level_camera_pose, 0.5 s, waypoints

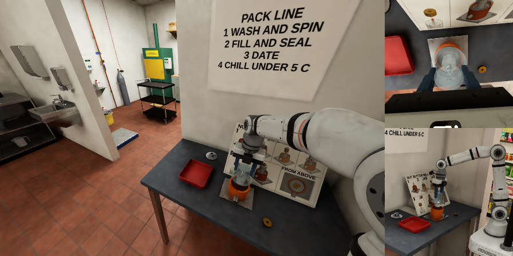R 224 442 391, 0 100 0, 88 0 -47, 54. Base. Camera 609, 0 51 86, 100 0 0
R556611348500600500588500453054 B500500500

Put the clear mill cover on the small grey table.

R556593347500600500589500454048
